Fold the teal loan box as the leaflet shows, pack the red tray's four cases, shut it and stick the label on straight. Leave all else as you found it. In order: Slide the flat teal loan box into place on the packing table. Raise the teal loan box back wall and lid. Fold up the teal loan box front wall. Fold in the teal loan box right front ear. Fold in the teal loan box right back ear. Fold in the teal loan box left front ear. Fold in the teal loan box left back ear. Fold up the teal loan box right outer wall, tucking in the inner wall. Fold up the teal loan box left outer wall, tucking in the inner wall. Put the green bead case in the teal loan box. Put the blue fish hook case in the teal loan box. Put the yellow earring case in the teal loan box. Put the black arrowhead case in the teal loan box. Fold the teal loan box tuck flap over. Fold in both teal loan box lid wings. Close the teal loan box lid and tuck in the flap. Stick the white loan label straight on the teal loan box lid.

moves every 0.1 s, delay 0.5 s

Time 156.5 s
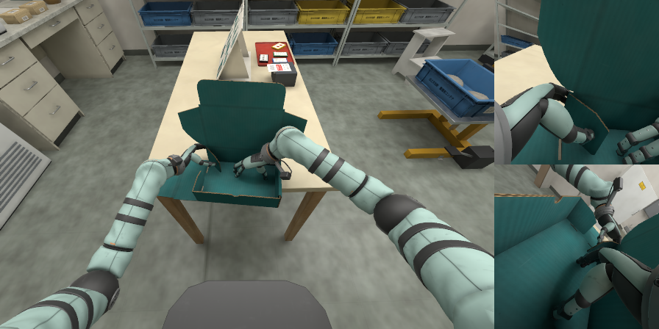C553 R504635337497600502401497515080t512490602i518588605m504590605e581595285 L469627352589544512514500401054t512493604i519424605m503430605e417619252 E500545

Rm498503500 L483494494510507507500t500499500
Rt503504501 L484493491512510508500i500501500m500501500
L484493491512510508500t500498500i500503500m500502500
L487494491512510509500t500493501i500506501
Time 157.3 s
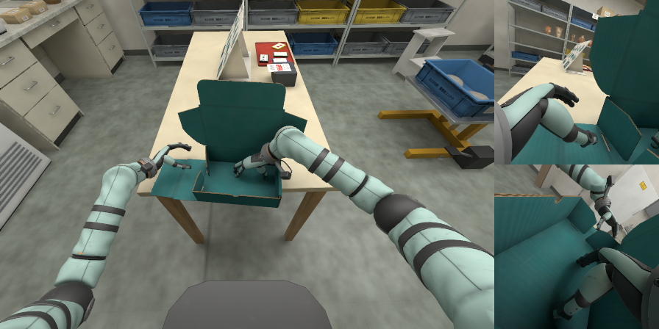C553 R505635337497600501401497514080t513490603i518588605m504591605e581595285 L449625350585550517510516402062t513498605i518423605m503423605e407616247 E500545

L500501488512510508500t500492499i500505500m500506500
L501501488511510509500t499505500i500496500m500501500
L501501489512510509500t500502500i500499500m500503500
L501501489512510508500t500504500i500498500m500501500
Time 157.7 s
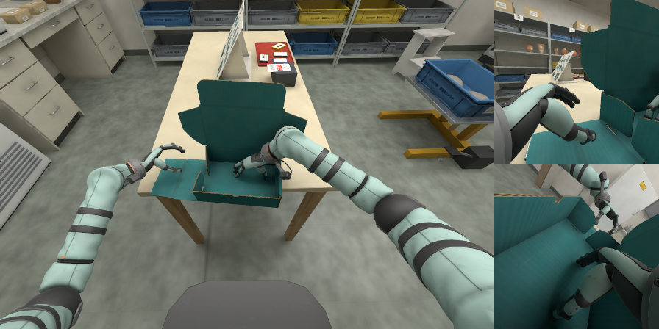C553 R505635337497600501401497514080t513490603i518588605m503590605e581595285 L445624345580559515492534406052t513492605i518429605m503426605e405615245 E500545

L501501488511510508500t500500499i500501500m500502500
L500501488511510508500t500495500i500503500
L500502488512510509500t500498500i500502500m500502500
Rm498501501 L501501488512510509500t500493500i500504500m500503500
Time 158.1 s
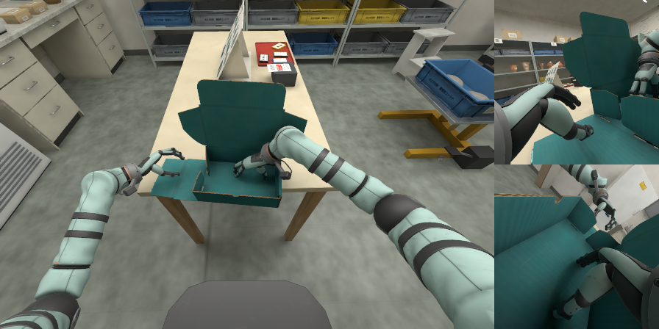C553 R505635337497600501401497514080t513490603i518588605m503590605e581595285 L445625339573566516473549417044t513488605i518432605m503430605e405616242 E500545

L501501488511510508500t501486498i500509499m500506499
L500502487511510508500t500499500i500502500m500501500
L500502485512509508500t500506500i500497500m500499500
L501504478513507505500e508507481
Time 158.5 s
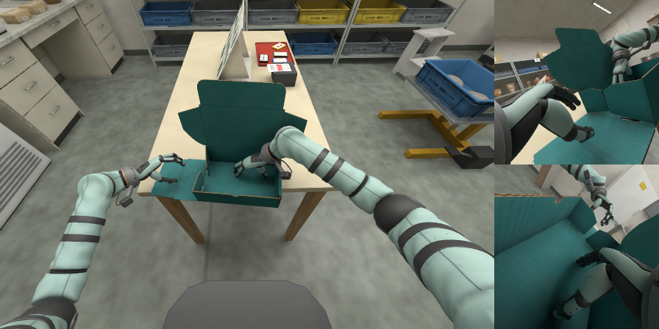C553 R505635337497600501401497514080t513490603i518588605m503590605e581595285 L445626334567572518455559433042t513487604i518433605m503432605e405616240 E500545

L501507470513505501500
L500510464512500494500t500507500i500494500m500494500
L499512461509495488500t500503500i500497500m500498500
L499514460508493486500t500507500i500493500m500494500
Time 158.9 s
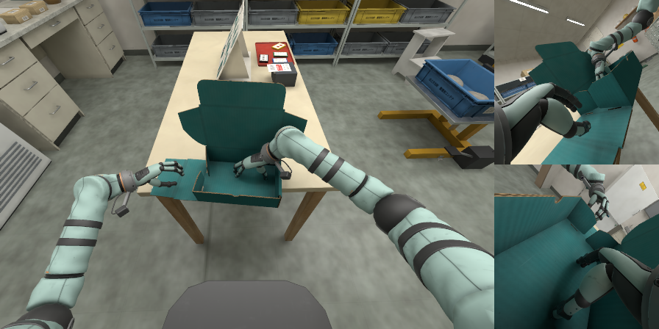C553 R505635337497600501401497514080t513490603i518588605m503590605e581595285 L445627328560577523438562452031t513480604i518438605m503436605e404616237 E500545

L500516463508493485500t500502500i500498500m500498500
Rt504504500 L502523477508495485500t500507500i500494500m500493500e524502479
L504532492509496485500t500502500i500499500m500498500e517504501
Rt504504501m499500501 L505538504509497485500t500504500i500496500m500496500
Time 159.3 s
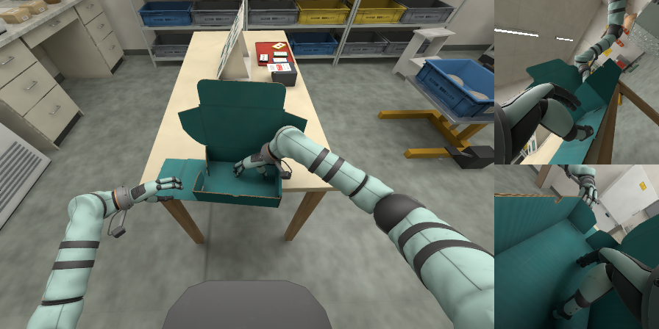C553 R505635337497600501401497514080t513490603i518588605m503590605e581595285 L445630314563569535439572467045t513489604i518432605m503431605e412621220 E500545

L506538508509498487500
L504523506505499493500
hold
L500500500499500500500t500501500
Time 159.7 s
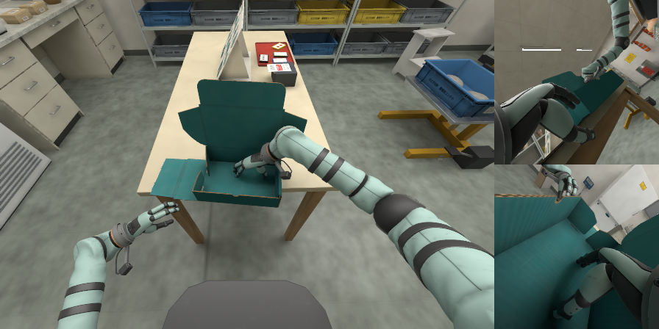C553 R505636337497600502401497514080t512490602i518588605m503591605e581595286 L446639302572549550460587473056t513495604i518427605m503426605e423622210 E500545

hold
Rm499500502
hold
hold
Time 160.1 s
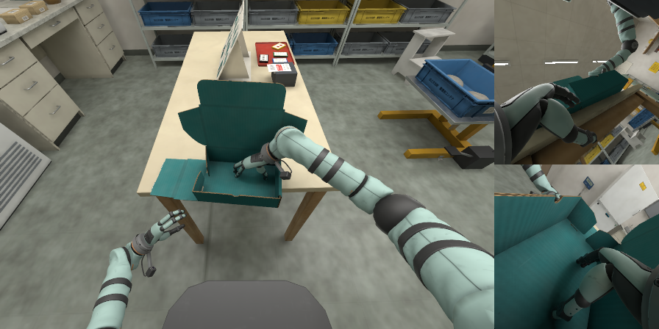C553 R504636337497600501401497514080t513489602i518588605m504590605e581595285 L448651304577531556475595482061t513497604i518424605m503424605e427625219 E500545

hold
Rm499499501
hold
hold
hold
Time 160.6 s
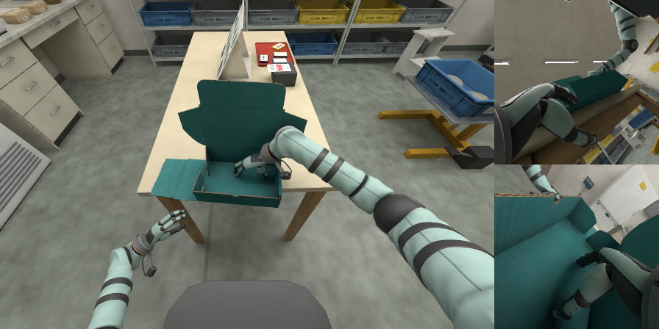C553 R505635337497600502401497514080t513490603i518588605m503590605e581595285 L448651304577531556475595481062t513498604i518424605m503424605e427625219 E500545

hold
hold
hold
hold
Rm499498501
hold
hold
hold
Rm499498502
hold
hold
hold
hold
hold
hold
hold
Rm499497502
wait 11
Rt503504500
hold
hold
Rm499496502
hold
hold
hold
hold
hold
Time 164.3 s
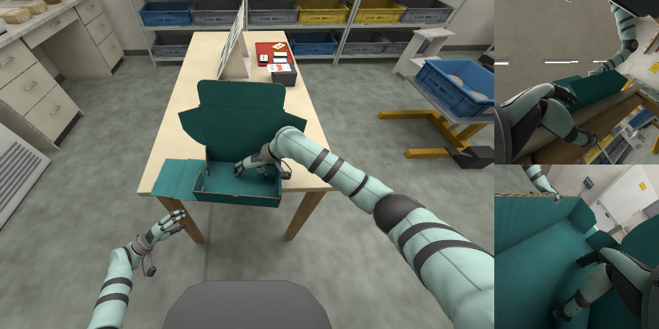C553 R504636337497600502401497514080t513490602i518588605m503590605e581595285 L448651304577531556475595481062t513498604i518424605m503424605e427625219 E500545

hold
hold
Rt502504501m499495502
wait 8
Rm499495502
hold
hold
hold
hold
hold
Rt503504500
hold
hold
hold
hold
hold
Rt502504501
Rm499494502
Rt503505501
hold
Rt503505501
hold
hold
hold
Rt502505501
hold
hold
hold
L494499513500503500500
L489499526500507500500
L488499530500508500500e485497543
L489496528499508501500t500496500i500502500m500503500e493496542
L492485519498506502500t500494500i500503500m500502500e500498523
Rm501494502 L496474510498505504500t501483500i500510500m499505500e501501502
L500468507497506506500t502471495i499519498m500509498e495500496
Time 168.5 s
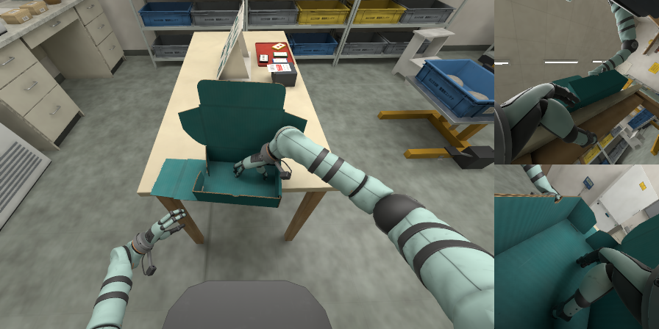C553 R504636337497600502401497514080t513491602i518588605m503590605e581595286 L446651308579531553474595483062t513498604i518424605m503424605e423624227 E500545

L503467508496508507500t502468492i499522497m500512498
Rt502504501 L501472508497509506500t499509500i500497500m500499500
Rm502494503 L497478507498509506500t498518504i501491502m499497502
L496480507498509506500t499521504i501488501m499492502
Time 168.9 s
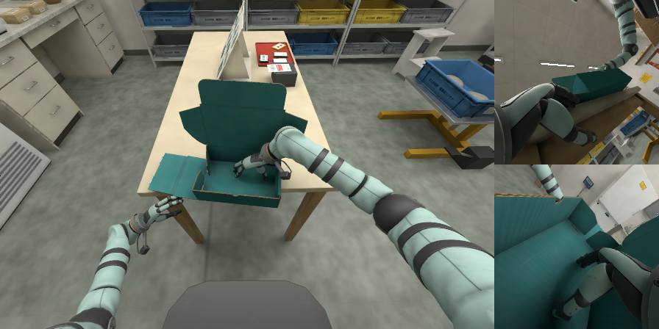C553 R505636337497600501401497515080t514491602i518588605m502590605e581595285 L443647317584533544471594484054t513493604i518426605m504428605e422623237 E500545

Rm502494502 L497479507498510506500t500506501i500498500m499498501
L500474513498512507500t500505500i500496500m500493501
Rt501503500 L504469519498514508500t500501500i500499500m500496500
L509468521498515510500t500506500i500494500m500490500
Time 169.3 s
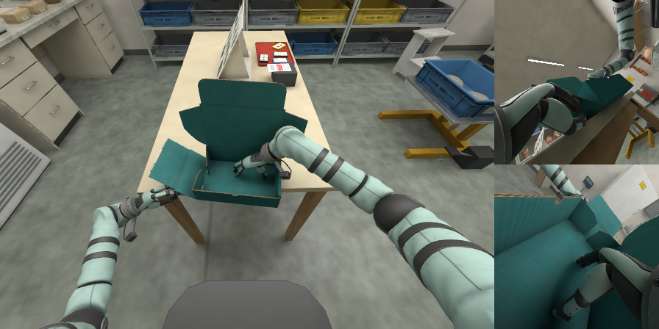C553 R504635337497600502401497515080t514491602i518588605m502590605e581595285 L443634320584543532459590485025t513475602i517439605m504436604e415621239 E500545

Rm502495502 L513469520499515510500t500502500i500499500m500495500
L516471519499514509500t500507500i500494500m500490499
L519476517500512509500t500508500i500492500m501488499
L524483513501509511500m501489499
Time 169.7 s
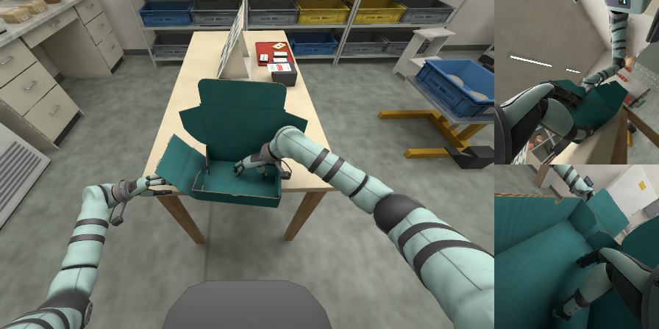C553 R505635337497600502401497515080t514491602i518588605m503589605e581595285 L442624324583553516448585490045t513489605i518432605m503432606e407614250 E500545

L528490508501505513500
L528494502501502514500m500497499
Rt500503501 L526497499501500514500t500501500
L524501498502500515500m499500500
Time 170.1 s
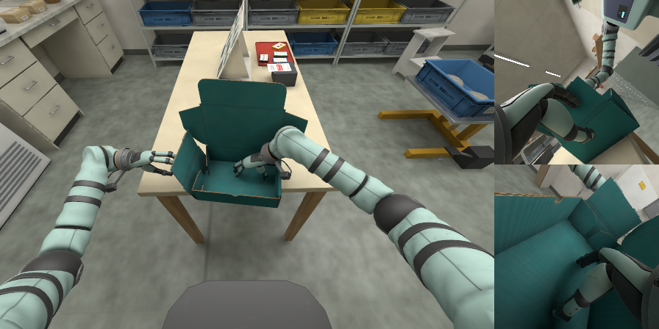C554 R505635337497600502401497515080t514491602i518588605m503590605e581595285 L448612332576565497435576502056t513494605i518427606m503423605e404604267 E500545

Rt500504501m502495502 L521506498502500516500
L511510499501500516500m500501501
L501512500502500515500
Rt500503500m503495502 L495513500505500514500m500503501
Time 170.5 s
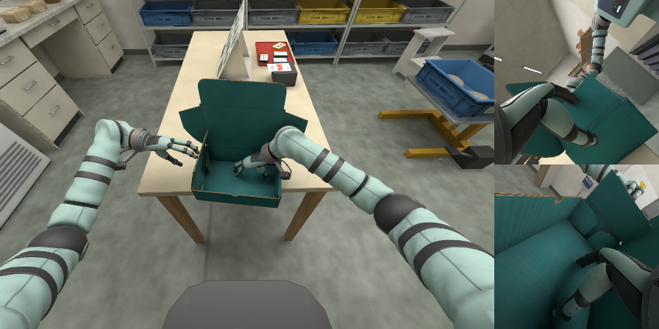C554 R504635337497600502401497515080t514491602i518588605m503590605e581595285 L460608334561579493421561508068t513499605i518421605m504417604e406601273 E500545

L492512500507500513500m500504501e499502497
Rm503494502 L491511500508499512500m500505501
L493510500509499511500t500498500i500502500m500503500
L501511499510499509500t500496500i500505500m500505500
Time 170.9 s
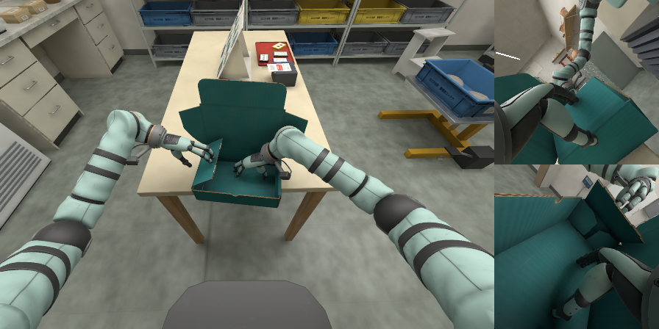C553 R504635337497600502401497515080t514491602i518588605m503590605e581595285 L465612334540592495409540510069t513500605i518421605m503417605e406600275 E500545

L509513498510499507500m500505500
L513515498509499506500t500496500i500506500m500505500
L512518498509499507500t500496500i500507501m500505500
L510518498510498508500i500502501m500499500
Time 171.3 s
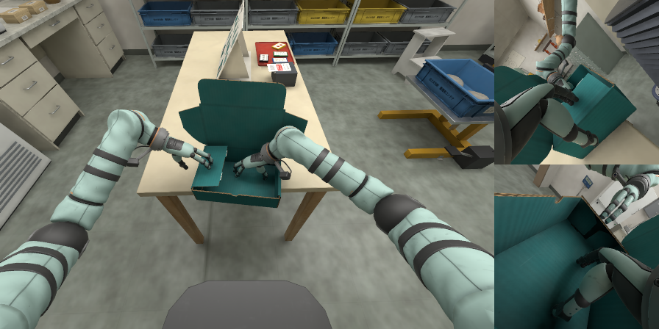C553 R504635337497600502401497515080t514491602i518588605m503590605e581595285 L462617334522597506403521512068t513500605i518421605m504419605e405601273 E500545

L506514497510497507500t500494500m500498500
L501512498509499504500t500490500
Rt499503501 L497512499507500501500t500495500i500505500m500504500
L493509502506500500500e505509487
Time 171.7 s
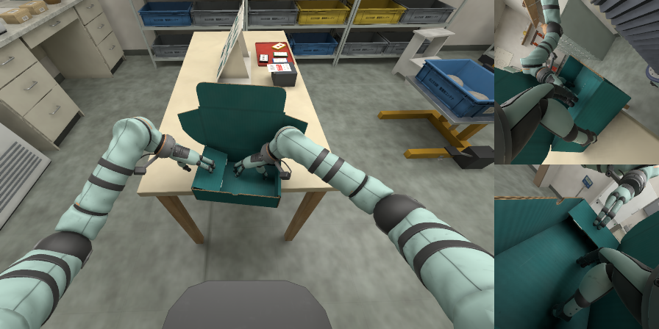C553 R504635337497600502401497516080t514491602i518588605m503590605e581595285 L465623334512597521401509513059t513495605i517424605m503424605e408606269 E500545

L491504504506500500500t500498500i500508500m500506500
Rm502493501 L494502503504500500500i500507500m500505500
Lt500497500i500507500
Rt499503500 Lt500496499i500507500m500504500
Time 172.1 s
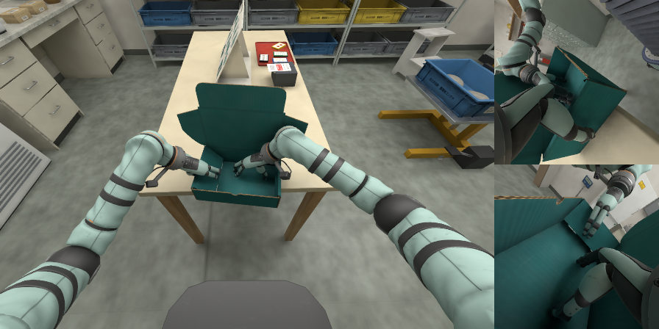C553 R504635337497600502401497515080t514491602i518588605m504590605e581595285 L467629333504594535401500511052t513488605i517423606m503423605e410611262 E500545

Lt500495499i500508500m500504500
Lt500494499i500509499m500505499
L500499500t500494499i500509499m500505499
Rm503493503 Lt501493499i500509499m500505499
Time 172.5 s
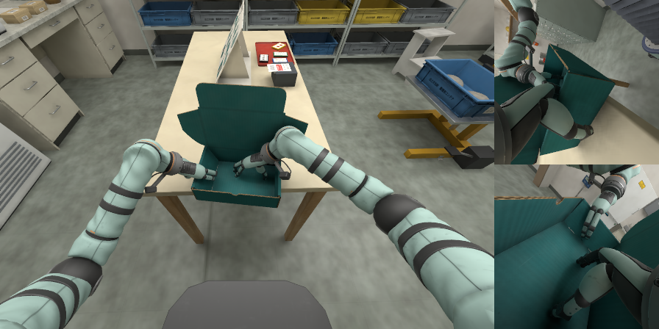C553 R504635337497600501401497516080t514491602i518588605m503590605e581595285 L464631334505591541401500511045t513486605i518428605m503429605e411613259 E500545

Lt501493499i500510499m500505500
Lt500493499i500510499m500505500
Lt500493498i499511498m500506499
Lt500492498i499512498m500506499
